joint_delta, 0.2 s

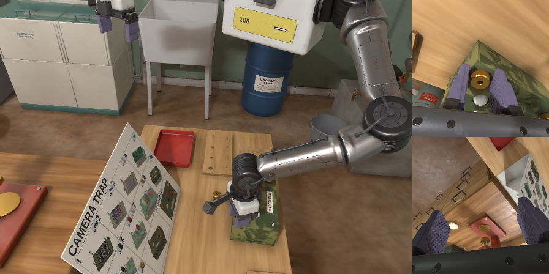R joints 69 59 -48 124 94 -115 62, 409 -300 472, 0 0 -100, 0 100 0, 94. L joints 63 34 -99 87 67 -66 -160, 502 184 94, 0 0 -100, -64 -77 0, 31. Torso joints 505. Base. Camera 1013 372 803, -67 -40 -63, -55 84 4

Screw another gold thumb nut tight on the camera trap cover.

R500500500501500500500500 L481503528500487486679500 B500500500
